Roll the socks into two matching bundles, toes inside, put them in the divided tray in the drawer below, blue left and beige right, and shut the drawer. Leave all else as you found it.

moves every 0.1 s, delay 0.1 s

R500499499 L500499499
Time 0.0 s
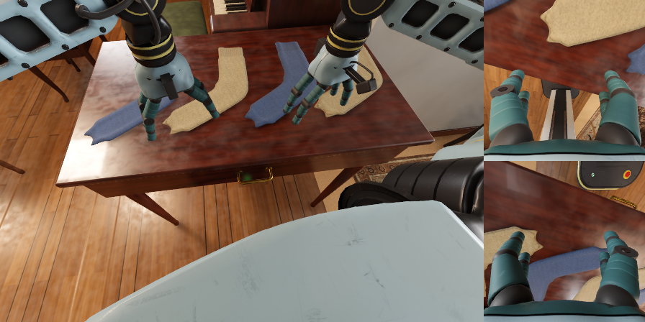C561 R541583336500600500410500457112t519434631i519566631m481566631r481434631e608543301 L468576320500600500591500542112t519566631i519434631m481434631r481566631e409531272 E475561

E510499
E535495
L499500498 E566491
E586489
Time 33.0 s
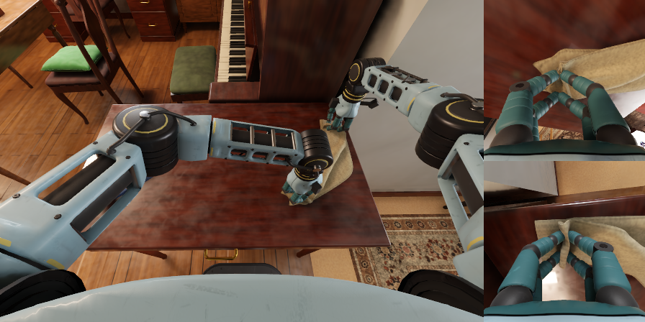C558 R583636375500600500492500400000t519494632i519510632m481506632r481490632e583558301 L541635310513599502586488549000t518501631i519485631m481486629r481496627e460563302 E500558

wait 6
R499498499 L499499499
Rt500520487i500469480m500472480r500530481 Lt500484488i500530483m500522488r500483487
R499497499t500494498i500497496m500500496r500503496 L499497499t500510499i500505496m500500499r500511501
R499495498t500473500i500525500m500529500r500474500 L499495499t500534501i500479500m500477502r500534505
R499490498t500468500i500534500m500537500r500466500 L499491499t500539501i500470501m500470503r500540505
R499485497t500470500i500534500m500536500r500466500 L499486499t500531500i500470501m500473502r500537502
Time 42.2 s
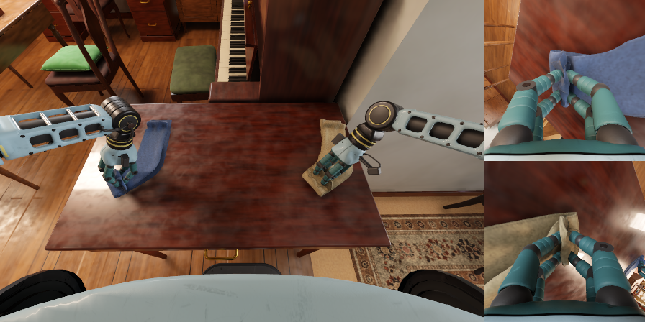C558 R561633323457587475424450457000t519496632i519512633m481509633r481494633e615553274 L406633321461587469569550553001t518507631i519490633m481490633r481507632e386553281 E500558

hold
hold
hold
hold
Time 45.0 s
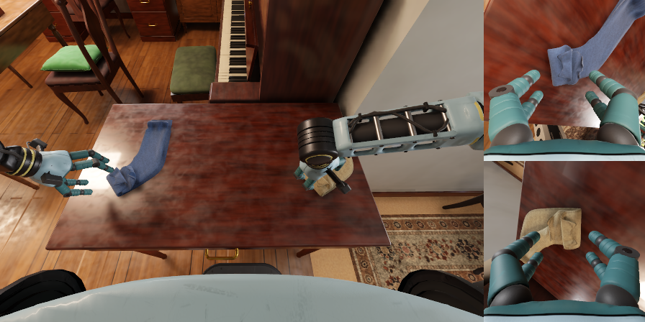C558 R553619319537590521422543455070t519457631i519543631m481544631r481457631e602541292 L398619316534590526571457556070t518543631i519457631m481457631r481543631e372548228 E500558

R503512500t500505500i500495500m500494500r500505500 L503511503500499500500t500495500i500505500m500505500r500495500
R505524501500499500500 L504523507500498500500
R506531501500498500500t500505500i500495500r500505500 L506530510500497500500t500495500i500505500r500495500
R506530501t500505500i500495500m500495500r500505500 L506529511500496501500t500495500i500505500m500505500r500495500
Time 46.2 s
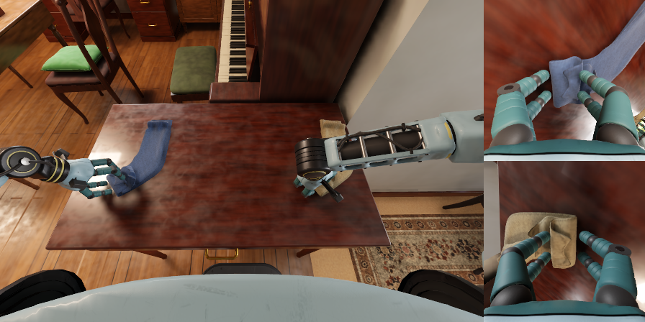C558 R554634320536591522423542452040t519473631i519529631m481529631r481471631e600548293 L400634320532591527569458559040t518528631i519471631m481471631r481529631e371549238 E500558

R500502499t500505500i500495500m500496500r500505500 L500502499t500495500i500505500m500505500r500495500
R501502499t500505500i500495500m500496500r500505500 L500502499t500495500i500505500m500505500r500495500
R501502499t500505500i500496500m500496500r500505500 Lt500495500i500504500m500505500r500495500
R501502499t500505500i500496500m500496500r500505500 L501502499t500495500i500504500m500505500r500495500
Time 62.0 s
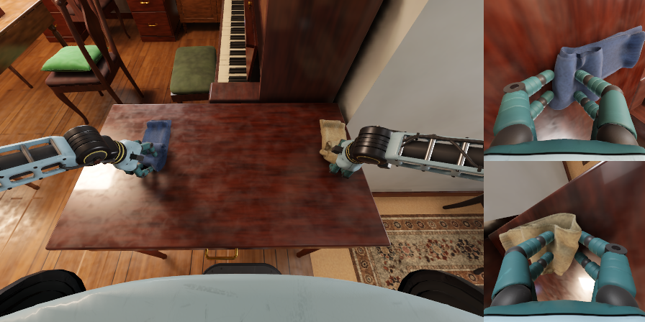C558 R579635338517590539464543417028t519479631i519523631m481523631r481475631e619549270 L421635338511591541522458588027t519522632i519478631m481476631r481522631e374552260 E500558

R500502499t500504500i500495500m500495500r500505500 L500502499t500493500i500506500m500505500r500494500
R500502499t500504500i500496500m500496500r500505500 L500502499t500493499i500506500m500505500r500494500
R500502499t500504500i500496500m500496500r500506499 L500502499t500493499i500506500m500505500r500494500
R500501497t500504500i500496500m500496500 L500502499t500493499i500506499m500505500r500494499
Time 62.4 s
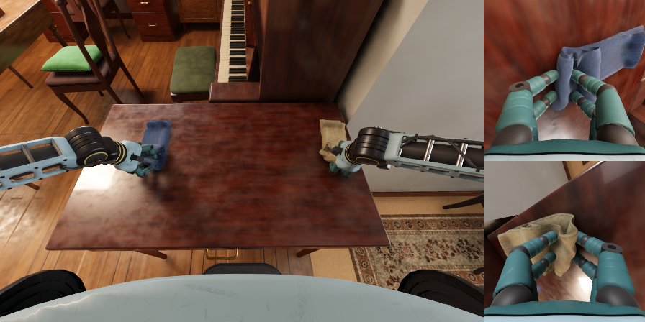C558 R578636338517590539464543417018t519484631i519518631m481518631r481479631e619549270 L421635338511591541522458588014t519515632i519485631m481481631r481516632e374552261 E500558

R499499485497499501500t500504500i500496500m500496500r500506499 Li500506499m500505500r500493499
R498496471495498502500t500504500i500496500m500496500r500505500 L500501496t500494500i500506500m500505500
R496493462493498503500t500504500i500496500m500496500r500505500 L500498483497499501500t500499500m500505500r500494500
R496492458493498503500t500504500i500496500m500496500r500505500 L500496469494499502500t500499499i500506500m500505500r500494500
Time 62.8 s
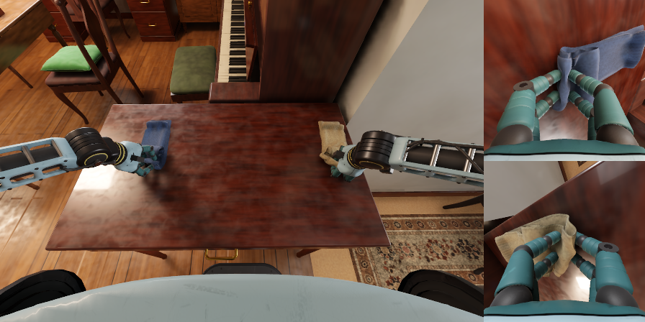C558 R578635331515592536465539415009t519488631i519513631m481514631r481483631e620549267 L421636338511591541522458588006t519512632i519489632m481486631r481512632e374552260 E500558

R495492458492498503500t500504500i500496500m500495500r500506500 L500494459492499502500i500507499m500506499r500493499
R496493458492498503500t500505500i500496500m500495500r500506500 L501493456492499502500i500508499m500507500r500492499
R496493461492498503500t500505500i500495500m500494499r500506499 L501492455491498502500i500508499m500507499r500492499
R497492464491497503500t500506500m500493499r500507499 L501492455491498502500i500508498m500508499r500497498
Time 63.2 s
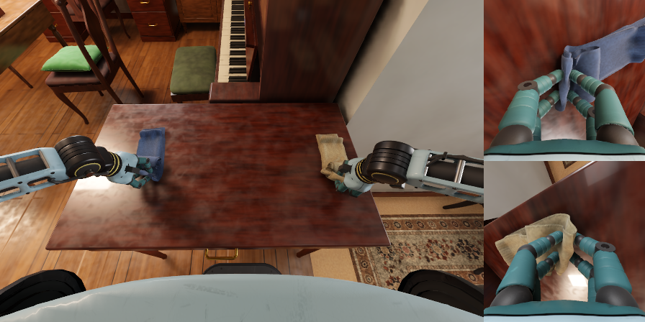C558 R576633317511595528466530411003t519492632i519511631m481512632r481486632e624549257 L421634324508594534521465591005t519513632i519492633m481488633r481510633e372551254 E500558

R498491474489496503500t500507499i500499499m500493499r500508499 L501492459490498502500t500492497i500512494m500512495r500488494
R499491484487495503500t500502499m500495499r500505499 L501491465489498502500t500482492i500525485m500526486r500473485
R501491499485493504500t500512494i500481492m500483492r500518492 L501491478487497502500t500474486i500536474m500536475r500462475
R502490511483491504500t500520488i500467482m500469482r500531482 L501490491484495502500t500472485i500538471m500538473r500460472
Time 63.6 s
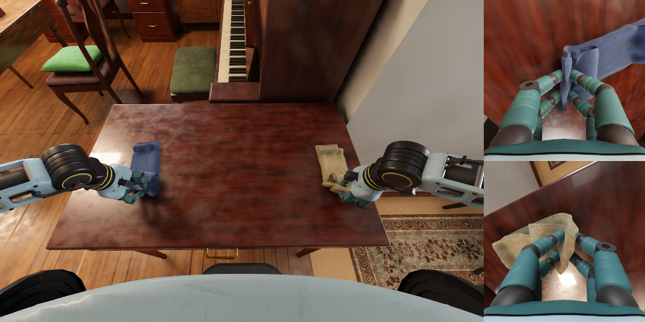C558 R576630309506599516469517406003t519494632i519513632m481511633r481487633e625549251 L421631311505597523519476595002t519513632i519494632m481490632r481509632e371550246 E500558

R503490520482490504500t500527483i500459473m500461472r500539473 L500490507481494503500t500473485m500537473
R503491526482489504500 L500489519479492503500
R503493529482488504500 L500490528478491502500r500462472
R503495531482487503500 L501491533479490502500e520496558
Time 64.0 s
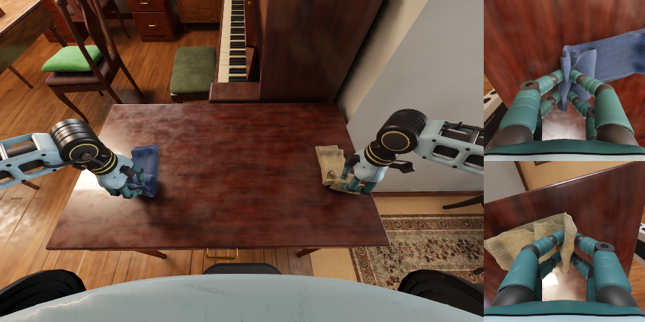C558 R577627315501600495481495402000t519495632i519511632m481511632r481490631e623547260 L421628313501600501512499599002t519512631i519494632m481490632r481508632e372550255 E500558

R503497533482487502500 L501495536479490501500
R503500534483486501500r500536475 L500498539480489501500
R503505535483486501500 L500503540480489500500
R503509535483487500500 L500508541480489500500
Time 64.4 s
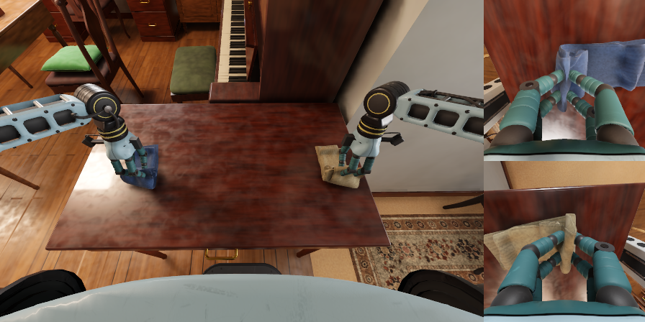C558 R578626326500596472497472404000t519495632i519511632m481511633r481491631e615546277 L421626325501597475499525597002t519512631i519494633m481490632r481508632e381549275 E500558

R503514536483488499500 L499514540480490499500
R503517534484489499500 L499518537482491499500
R501513523489492499500 L500514525488494499500
R500507510
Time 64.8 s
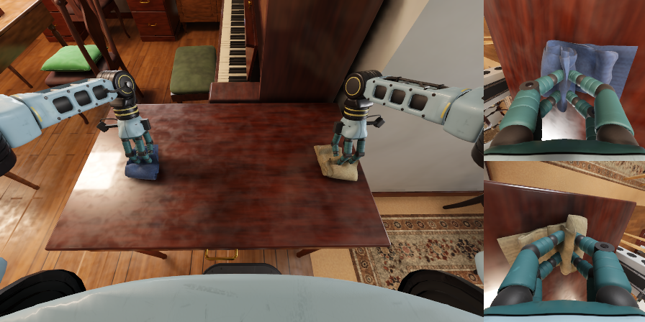C558 R579631338505588453511452413000t519495632i519511632m481511633r481491631e598552294 L421631338507588452489548587002t519511631i519494633m481489632r481508632e398555292 E500558

hold
hold
hold
hold
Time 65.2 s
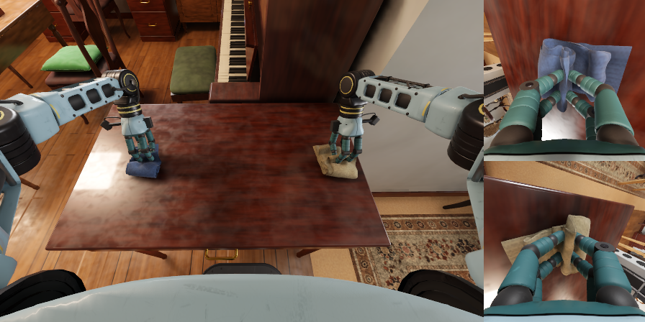C558 R579632340507587451512451414000t519495632i519511632m481511633r481491631e592554298 L421632340508587450488550586002t519511631i519493633m481489632r481508632e404558297 E500558

hold
L500501499
R500500499 L500501499
hold
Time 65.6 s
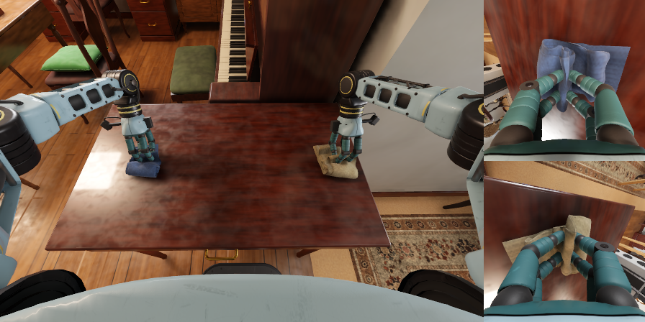C558 R579632339507587451512451414000t519495632i519511632m481511633r481491631e592554297 L421632340508587451488550586002t519511631i519493633m481489632r481508632e404558296 E500558

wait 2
L500500499
Rt499524485i500463475m500463475r500532478 L500499499t500477487i500535473m500535475r500465475
R501498499t499505495i500483490m500483489r500513492 L500498499t500494496i500515489m500516490r500485491
R500496499t499478501i500515500m500515499r500482501 L500496499t500519501i500481499m500484499r500518500
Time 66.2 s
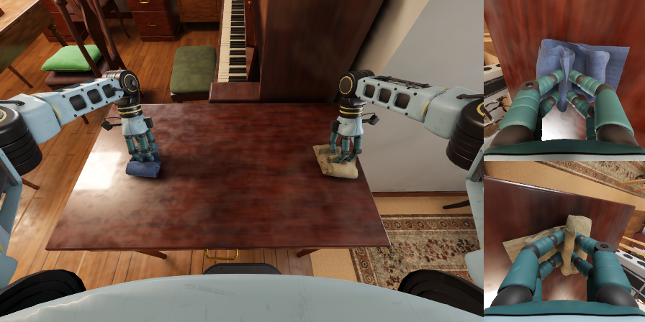C558 R579632340507587451512451414000t519495632i519511632m481511633r481491631e592555297 L421632341508587451488550586002t519511631i519493633m481489632r481508632e404558297 E500558

R500493499t500465500i500531499m500531498r500466500 L500493499t500531501i500465499m500469499r500535500
R500488499502501500500t500464500i500537500m500534499r500463500 L500488499503500500500t500533500i500460499m500465499r500538499
R500481498509503500500t500479498i500524499r500475499 L500480498510502501500t500518499i500474499m500476499r500526499
R500476497517505499500t500492499i500510499m500510499r500490499e533475478 L500476497517503501500i500490499m500490499r500510499
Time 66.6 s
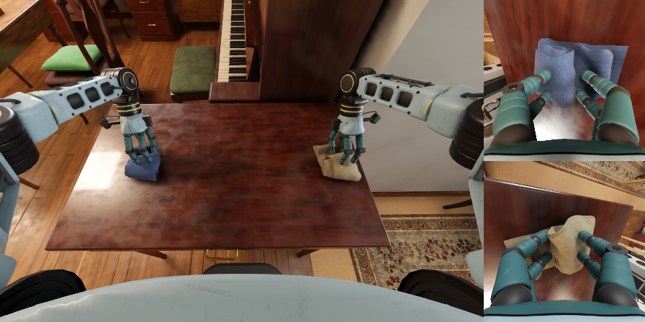C558 R579630340507587452512451414053t519464632i519534632m481534632r481466632e593553297 L421630341507587451488549586055t519538632i519467632m481466632r481534632e403556296 E500558

R500476493521506499500t500499500m500502500r500499500 L500476493521504501500t500499500m500499500
R500480490522507500500m500499500 L500480490522504500500t500499500r500499500
R499485487522508501500 L501486487522504500500
R499490485522508501500m500499500 L501490485522504500500
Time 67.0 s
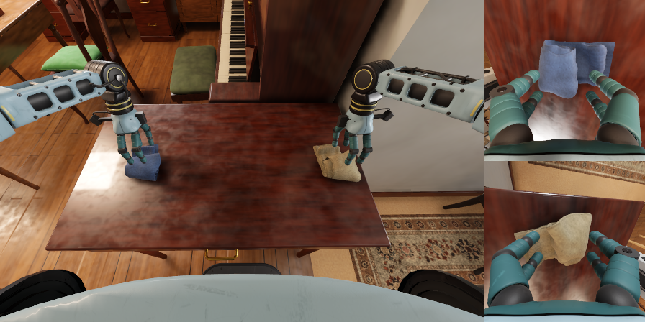C558 R579623339506596472506472404071t519457631i519544631m481544631r481456631e606546288 L421623340504596472491528596070t519543631i519457631m481457631r481544631e390550287 E500558

R499494482522507500500 L502493483522505501500
R499496481522507500500 L501496480522505501500
R498498479522507500500 L501498479522505501500
R498498479522507500500 L501498479522504500500
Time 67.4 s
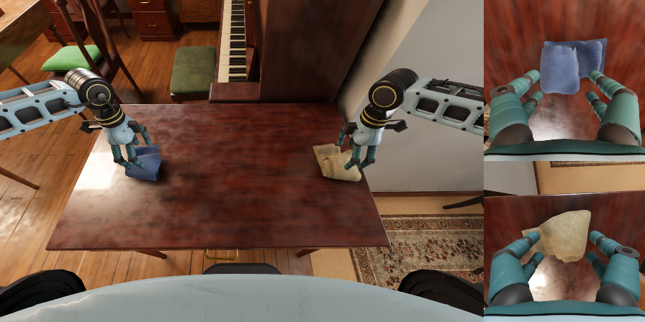C558 R579621334505600499497499400071t519457631i519544631m481543631r481457631e617544273 L421621335502600499497501600070t519543631i519457631m481457631r481543631e380548273 E500558

R498499479522507500500 L502498479522504500500
R498499479522507500500 L502499479522505500500
R498499479522507500500 L502499479522505500500
R498499482520506500500 L502499482519504500500
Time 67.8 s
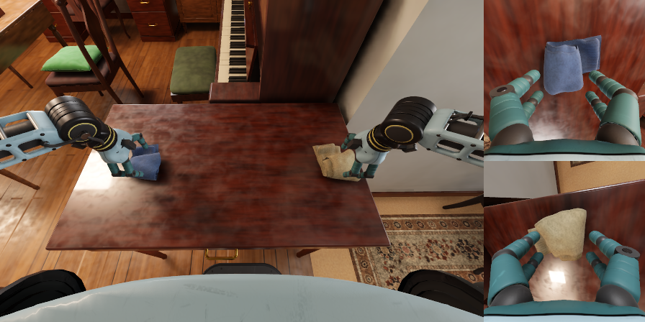C558 R579620328507597525488526404071t519457631i519544631m481543631r481457631e623547258 L421620329502596526502474596070t519543631i519457631m481457631r481543631e373548257 E500558

R499499488 L501499488512502500500
hold
L500500499
hold
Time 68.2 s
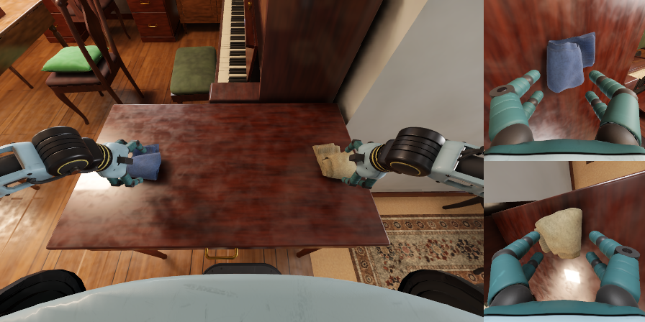C558 R578620324508591542483542411071t519457631i519544631m481543631r481457631e625549250 L422620325503591542505458590070t519543631i519457631m481457631r481543631e371549248 E500558

hold
L500499498
hold
R500499498 L500499498
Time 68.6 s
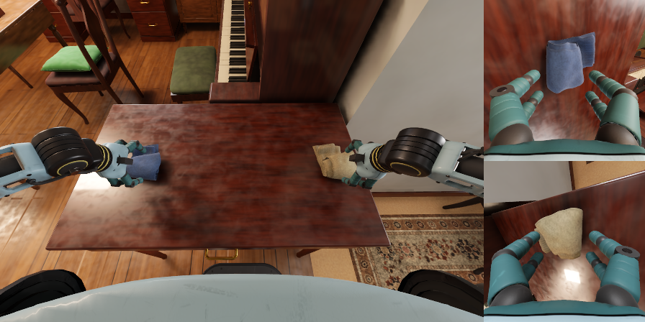C558 R578620324508591541483542411071t519457631i519544631m481543631r481457631e625549249 L422620325503591542505458590070t519543631i519457631m481457631r481543631e371549247 E500558

R500498498 L500498498
hold
hold
hold
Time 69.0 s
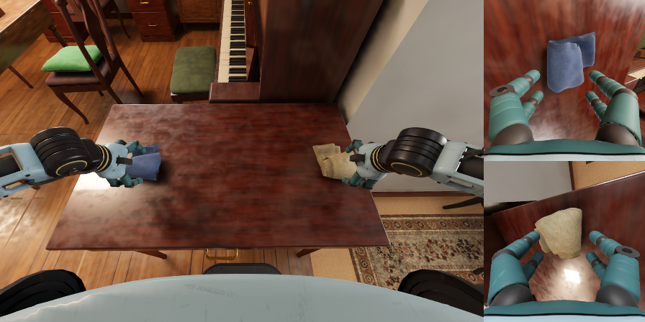C558 R578619324508591541483542411071t519457631i519544631m481543631r481457631e625549249 L422619325503591542505458590070t519543631i519457631m481457631r481543631e371549247 E500558

hold
R499512501501498500500t500505500i500495500m500495500r500505500 L500512501t500494500i500505500m500505500r500495500
R498524502501495500500 L500524502
R498531503500492500500i500495500m500495500r500505500 L500531503r500495500
R498530503500492500500t500505500i500495500m500495500r500505500 L500530503t500495500i500505500m500505500r500495500
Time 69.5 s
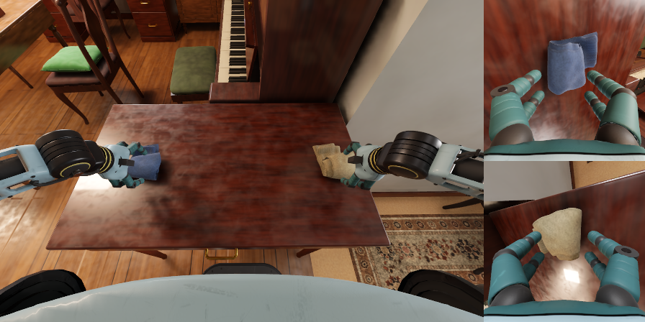C558 R578623324508590542485543411064t519460631i519541631m481540631r481460631e625549250 L422623325503591542505458591063t519539631i519460631m481460631r481540631e371550248 E500558

R499524501500494500500t500505500i500495500m500495500r500505500 L499525501t500495500i500505500m500505500r500495500
R500519499t500505500i500495500m500495500r500505500 L499520499t500495500i500505500m500505500r500495500
R500512498t500505500i500495500m500495500r500505500 L500512498t500495500i500505500m500505500r500495500
R500507499t500505500i500495500m500495500r500505500 L500506499t500495500i500505500m500505500r500495500
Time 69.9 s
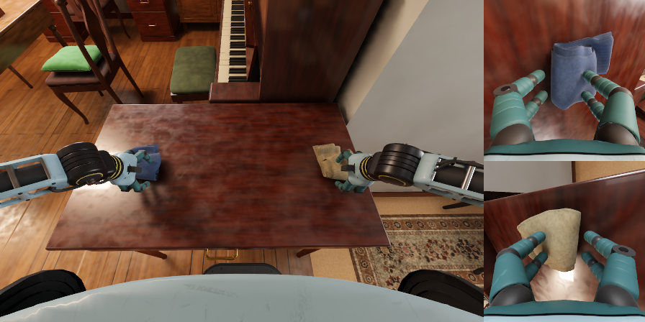C558 R577632325504591542492542410054t519466631i519536631m481535631r481465631e625550253 L422633326503591542505458591052t519533631i519465631m481465631r481535631e372551252 E500558

R500503499t500505500i500495500m500495500r500505500 L500503499t500495500i500505500m500505500r500495500
R500502499t500505500i500495500m500495500r500505500 Lt500495500i500505500m500505500r500495500
Rt500505500i500495500m500495500r500505500 L500502498t500495500i500505500m500505500r500495500
R500501499t500506500i500495500m500495500r500505500 Lt500495500i500505500m500506500r500495500
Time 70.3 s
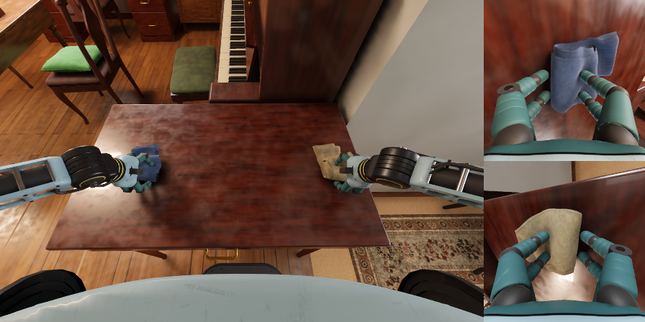C558 R577634325504591542492543410043t519472631i519530631m481530631r481469631e624551254 L422634326503591542505458590042t519528631i519470631m481470631r481530631e372552253 E500558

R500501498t500506500i500495500m500495500r500505500 L500502498t500495500i500505500m500506500r500495500
R500502498t500506500i500495500m500495500r500505500 L500502499t500495500i500505500m500506500r500495500
Rt500506500i500495500m500495500r500505500 L500502499t500495500i500505500m500506500r500495500
R499502499t500506500i500495500m500495500r500506500 L500502499t500495500i500505500m500506500r500495500
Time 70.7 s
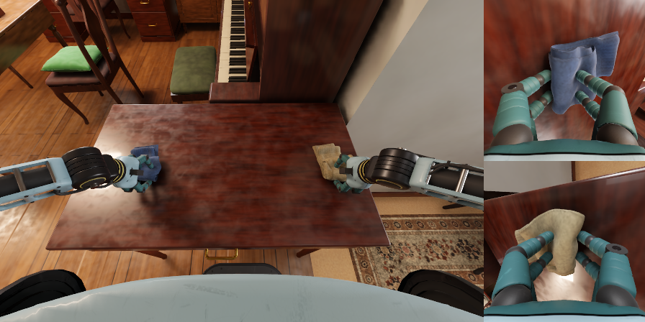C558 R577635325504590542492543410030t519478631i519525631m481525631r481473631e624551254 L422635326503591542505458590031t519523631i519476631m481477631r481525631e372552253 E500558

R499502499t500506500i500495500m500495500 L500502499t500495500i500505500m500506500r500494500
R500502499t500506500i500495500m500494500r500506500 L500502499t500494500i500505500m500506500r500494500
R500502499t500507500i500495500m500494500r500507500 L500502498t500494500i500505500m500506500r500494500
R500502498t500507499i500495500m500494500r500507499 L500502496499500500500t500498499i500506499m500506499r500493499
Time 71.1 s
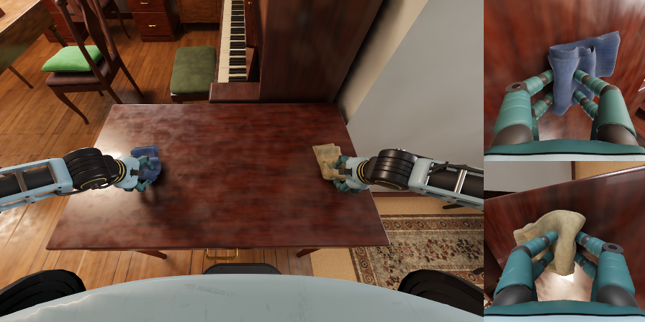C558 R577635325504590542492543410019t519484632i519519631m481520631r481475632e624551254 L422635326503591542505457590023t519520632i519481631m481483632r481521632e372552253 E500558

R500502498t500507499i500495500m500494500r500503499 L500500485495501499500i500506499m500506499r500493499
R500502496499500501500t500507499i500494500m500493499 L500498472491501498500i500506500m500506500r500492499
R499499484494500502500t500502499i500494500m500493499 L500495463487501498500t500498499i500506500m500506500r500497499
R498496470489500503500i500493499m500493499r500503499 L501494460486500497500t500499500i500506500m500506500
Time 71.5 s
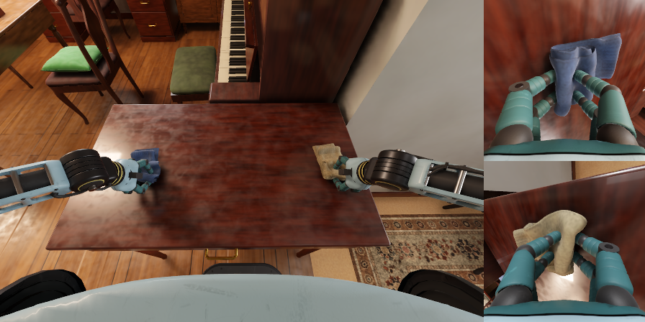C558 R577636325504590543492543410010t519489632i519515632m481516632r481475632e624551254 L422635322504592539505461592020t519520631i519485631m481487632r481519632e372551251 E500558

R498494460485499503500i500493499m500493499r500503499 L501493460485500497500i500507499m500508499
R498493457484499504500i500493499m500493499 L500493460485500497500i500507499m500508499
R498493456484498504500i500493499m500493499r500502499 L500493461485501498500i500507499m500508499e500498480
R497492457483499504500i500493499m500493499 L500492464485501498500i500507499m500508499r500497499e500500483
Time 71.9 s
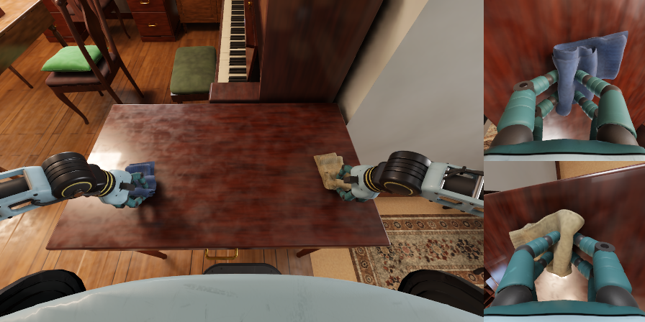C558 R577634313500596529491529405007t519488632i519511632m481512632r481474632e626550247 L422633308507597523504477597016t519521632i519489632m481492632r481520632e371550243 E500558

R497491463483498503500i500492499m500493499 L500491473486500499500i500507499
R497490471483499502500i500497499m500492499r500501500 L499489484486498501500t500498499i500508499r500497499
R497489486484499501500t500503499m500492499 L498489500485497503500i500508499r500497499
R498487501484499499500i500494498m500495498r500502499 L498488514485496505500t500493498i500509496m500511495r500490497
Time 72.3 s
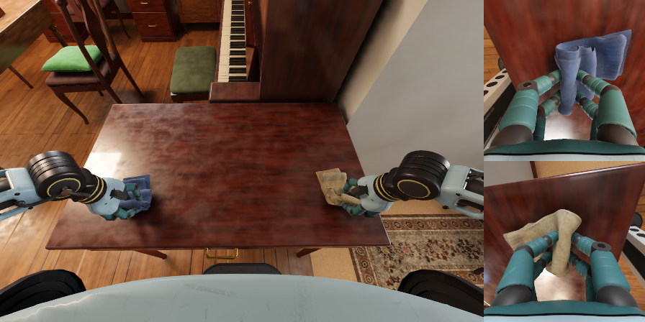C558 R576631300496599511492510401006t519487632i519509633m481508633r481474631e626550241 L422630298508599507504493600013t519522632i519492633m481495633r481521632e371549239 E500558

R498487519484498498500t500512495i500480491m500483491r500517495 L497489526484495505500t500483494i500522486m500524485r500476490
R498488532483497497500t500521489i500468480m500471480r500531487 L496491534483494505500t500475489i500532476m500535474r500464481
R498492540481497498500t500527484i500461471m500465472r500538481e483492567 L495495538482494503500t500474487i500535472m500537470r500461477e514495559
R498496543480497499500m500466473e476492569 L495498539481494501500t500475488i500534473r500462478e520496558
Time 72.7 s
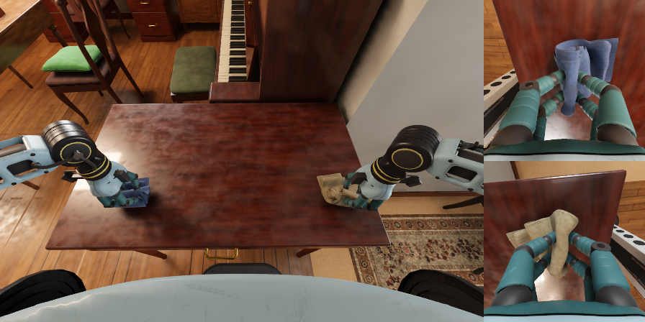C558 R575627303498600491494491401004t518488631i519507632m481504631r481478630e625549253 L420626304502599488498512599007t519519631i519495631m481497632r481519631e372549255 E500558

R498502543479498500500t500526485m500467474r500534483 L495503539481495500500m500536471
R498507542480498500500 L496508538481495499500
R498514541480498500500 L496514537482495499500
R498517538482499500500 L496517534484496498500
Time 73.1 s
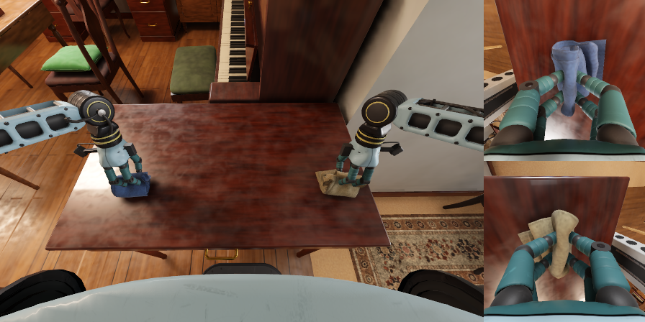C558 R575627317499594466497466406003t518489631i519507632m481504631r481480630e615548277 L419627317504593464492536593006t519518630i519495631m481497632r481519631e380549274 E500558

R498514526488499500500 L497514522489497499500r500463479
hold
L499502501
Li500535473
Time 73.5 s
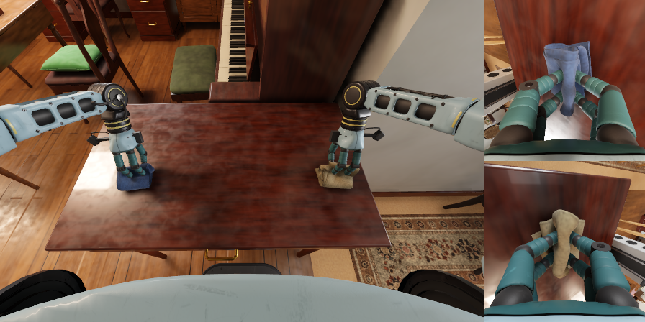C558 R574631327499586450499450414003t518489631i519507632m481504631r481480630e602552290 L418631325507586450489551585006t519517630i519495632m481497632r481518631e390553286 E500558

hold
hold
R500500500t500525486i500462472 L500500500t500477489
R501498499t500515492i500474483m500478484r500522490 L500498499t500486494i500523484m500524483r500474488
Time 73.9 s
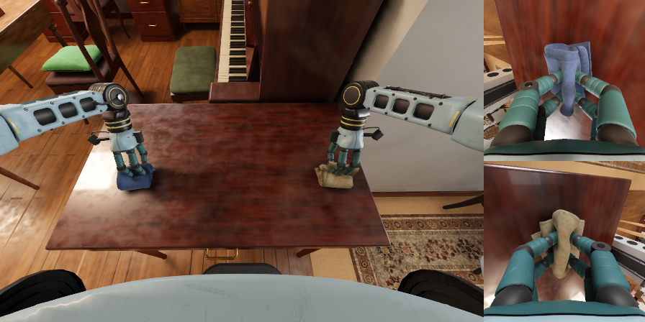C558 R574631328500587450499450413003t518489631i519507632m481504631r481480630e602552291 L418631326507586450489550586006t519517630i519495632m481497632r481518631e391554287 E500558

R501494499t500491500i500505498m500509499r500499500 L499494499t500507501i500492498m500491498r500499499
R501490499501501500500t500473501i500531500m500534501r500480502 L499490499502500500500t500523502i500467500m500467500r500521501
R500480498507501500500t500469501i500538499m500538500r500475502 L499480498508501501500t500527501i500462499m500463499r500526500
R501470496514501500500t500474499i500533498m500537497r500474500e523480479 L500471496514503501500t500522500i500466499m500463497r500526500
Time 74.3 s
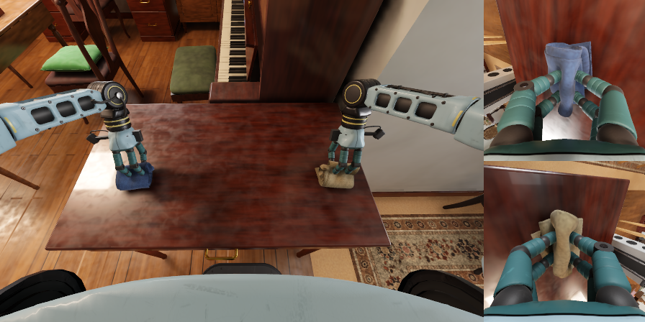C558 R574629328499587451499451413018t518480631i519513631m481515632r481477630e603552290 L418630326507587451489550586023t519525631i519486631m481487632r481521631e390553286 E500558

R501467492519501499500t500489499i500516498m500517498r500488500 L501468493519504502500t500508500i500484499m500482498r500513500
R501471488521502499500t500498499i500505499m500504499r500497499 L502471489521504502500t500501500i500496500m500494499r500504500
R501478487521502500500t500501500r500501500 L502477487521504502500
R501481486521501500500r500502500 L502481486521504501500r500499500
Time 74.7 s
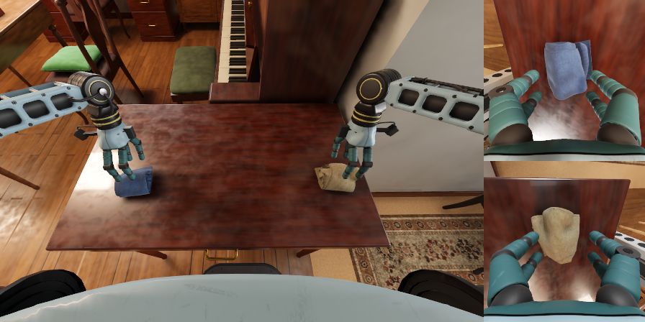C558 R574620326500595469497469405072t518456631i519544631m481546630r481455631e612546280 L418621325503595469491531595072t519544631i519456631m481456631r481544631e382548276 E500558

R501484485521501500500 L503483485521504501500
R501485485520501499500i500499500m500499500 L503485485519503501500
R500490489514501500500 L503490489513502501500
R500495494 L501495494
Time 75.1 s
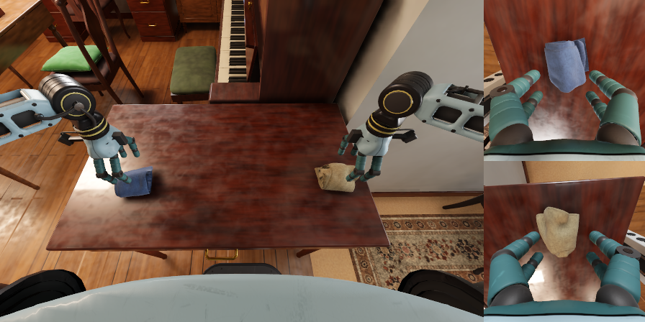C558 R575615322500600495495495400071t518457631i519544631m481544631r481457631e621545266 L419615321500600494496506600070t519543631i519457631m481457631r481544631e375546262 E500558

hold
R500500500
L500500499500500500500
hold
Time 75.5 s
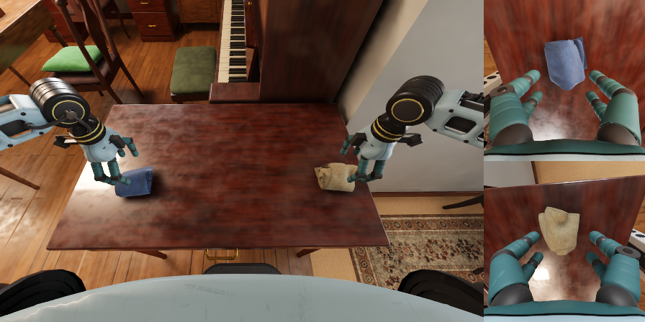C558 R575613321500600501495501400070t518457631i519543631m481544631r481457631e622545262 L419614320500600500496500600070t519543631i519457631m481457631r481544631e374546259 E500558

L500499498
hold
hold
B495500500
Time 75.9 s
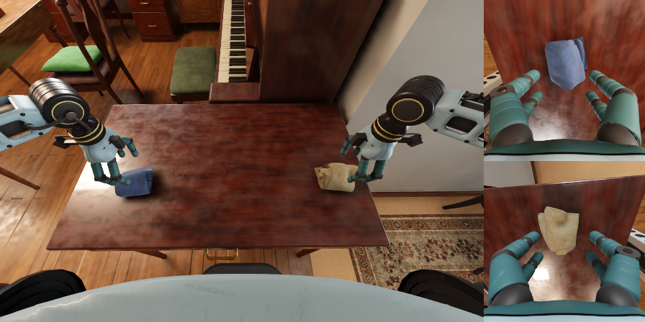C558 R575613321500600501495501400070t518457631i519543631m481544631r481457631e622545262 L419613320500600500496500600070t519543631i519457631m481457631r481544631e374546259 E500558

B487500500
B478499500
B470499501
B461499501
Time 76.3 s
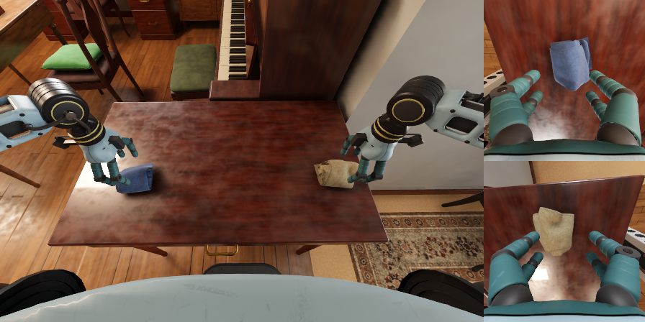C558 R575613320500600500495500400070t518457631i519543631m481544631r481457631e622545260 L419614319500600500496500600070t519543631i519457631m481457631r481544631e374546257 E500558

B454498501
B447498501
B442498501
B437498500
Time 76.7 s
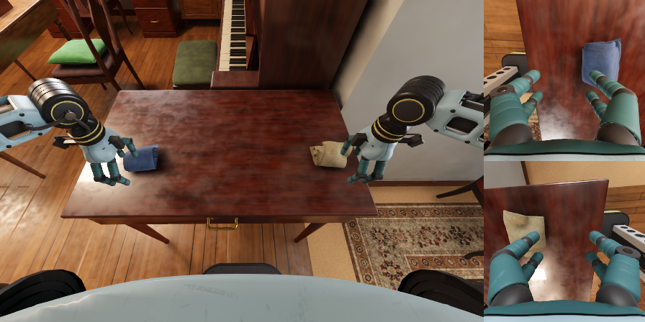C558 R575613320500600500495500400070t518457631i519543631m481544631r481457631e622545261 L419614319500600500496500600070t519543631i519457631m481457631r481544631e374546258 E500558

B434498501
B432498501
B431497501
B432497501
